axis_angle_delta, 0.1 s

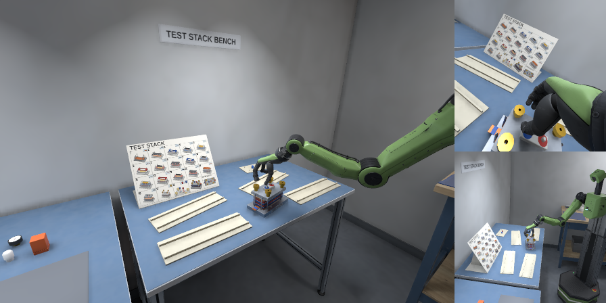R 673 -231 136, 14 17 -98, 89 -46 4, 35, tips 15 22 124, 23 72 126, 6 72 126, -10 40 66. Base. Camera 539 613 559, 32 -89 -32, -94 -34 1

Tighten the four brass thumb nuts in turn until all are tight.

position: -2.8 -1.7 0.4; rotation: -0.71 0.13 0.69 15.9; gripper: 3.5; thumb: 0.0 -0.1 0.0; index: 0.0 0.0 0.0; middle: 0.0 0.0 0.0; ring: 0.0 0.0 -0.1
base: 0.0 0.0 0.0
